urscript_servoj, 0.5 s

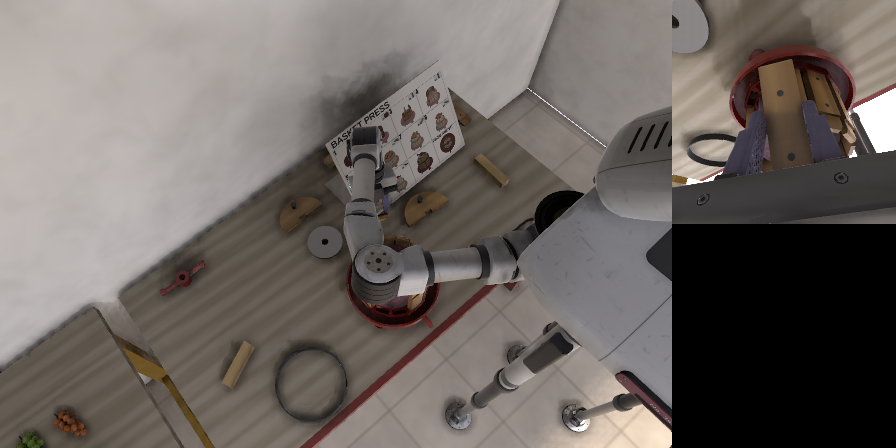R joints -67 99 100 111 79 97 -17, 621 131 927, -33 15 -93, -43 -90 1, 35. Torso joints 683. Base. Camera 146 541 2147, 38 -23 -90, -63 -77 -8
servoj([-1.1646, 1.7206, 1.7489, 1.9417, 1.3751, 1.6976, -0.3049])
rq_move(174)
set_torso([0.683])
set_base([0.000, 0.000, 0.0000])

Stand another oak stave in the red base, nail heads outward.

servoj([-1.0097, 1.6874, 2.0341, 1.5256, 1.1396, 1.8034, -0.3623])
rq_move(187)
